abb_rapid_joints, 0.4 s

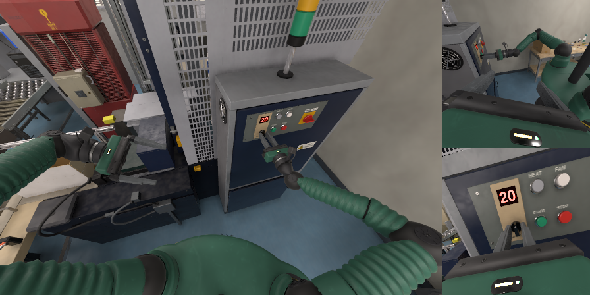R joints 65 77 74 123 -26 -37 124, 655 -138 1353, 92 39 -1, 39 -92 1, 25. L joints 111 31 80 108 33 94 53, 343 246 1490, 13 -92 -37, -98 -5 -21, 110. Torso joints 904. Base. Camera 108 10 1887, 63 8 -77, 13 -99 0
T_ROB_R: MoveAbsJ [65.2,77.3,73.9,122.8,-25.9,-37.3,123.8], vmax, fine, tool0;
T_ROB_R: g_MoveTo 24.5;
T_ROB_L: MoveAbsJ [111.1,30.9,79.7,107.8,32.9,93.6,53.0], vmax, fine, tool0;
T_ROB_L: g_MoveTo 110.0;
Set_torso [904.0];
Set_base [0.0,0.0,0.0];

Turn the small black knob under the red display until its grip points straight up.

T_ROB_R: MoveAbsJ [71.1,77.2,74.1,128.9,-27.4,-37.9,123.4], vmax, fine, tool0;
T_ROB_R: g_MoveTo 72.8;
T_ROB_L: MoveAbsJ [111.5,30.7,79.9,107.9,33.0,93.6,52.8], vmax, fine, tool0;
Set_base [-0.1,0.2,0.0];
